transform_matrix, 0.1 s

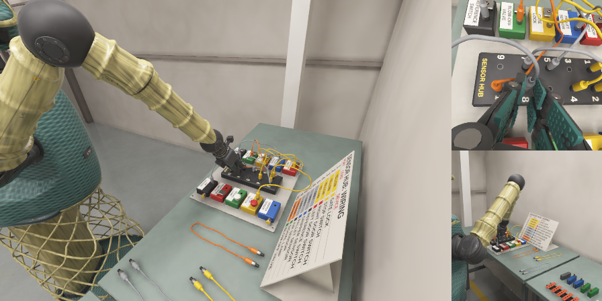R 826 -37 955, 43 38 -82, 66 -76 -1, 14. Base. Camera 750 -790 1510, 3 85 -52, 100 -7 -5
matrix: 0.624 0.655 0.426 0.826 0.535 -0.755 0.379 -0.037 0.570 -0.009 -0.822 0.955; gripper: 0.014
base: 0.000 0.000 0.000

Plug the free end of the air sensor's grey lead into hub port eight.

matrix: 0.624 0.655 0.425 0.826 0.535 -0.755 0.379 -0.037 0.569 -0.009 -0.822 0.955; gripper: 0.007
